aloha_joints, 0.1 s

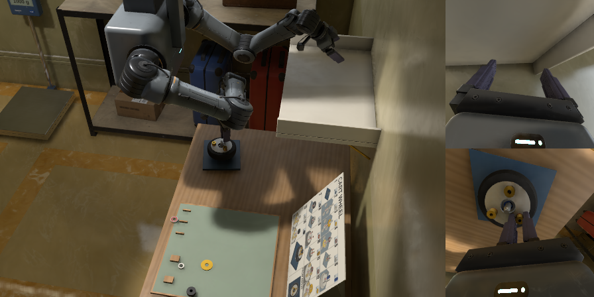R joints 64 -7 -109 92 -75 -27 158, 248 84 86, 0 0 -100, -52 85 0, 17. L joints 46 12 -18 97 -28 -108 42, 662 243 462, 59 38 -71, -22 92 31, 94. Torso joints 618. Base. Camera 529 -1406 1459, -14 71 -69, 98 18 -2
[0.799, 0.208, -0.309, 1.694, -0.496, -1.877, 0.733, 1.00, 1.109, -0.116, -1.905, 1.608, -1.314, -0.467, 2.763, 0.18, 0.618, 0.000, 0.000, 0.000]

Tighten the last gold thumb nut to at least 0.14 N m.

[0.800, 0.208, -0.310, 1.694, -0.497, -1.877, 0.733, 1.00, 1.109, -0.116, -1.906, 1.607, -1.314, -0.467, 2.762, 0.34, 0.618, 0.000, 0.000, 0.000]
